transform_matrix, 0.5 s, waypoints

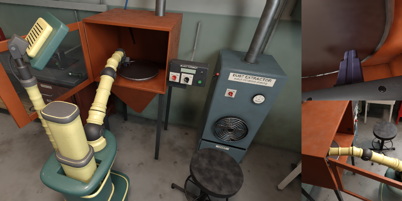R 844 131 942, 63 11 -77, -17 99 0, 0. Camera -510 -498 1636, 77 21 -60, 29 -96 3
matrix: -0.756 -0.166 0.634 0.844 -0.128 0.986 0.107 0.131 -0.642 0.000 -0.766 0.942; gripper: 0.000

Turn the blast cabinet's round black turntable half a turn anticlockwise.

matrix: -0.754 -0.166 0.635 0.844 -0.127 0.986 0.106 0.129 -0.644 -0.001 -0.765 0.929
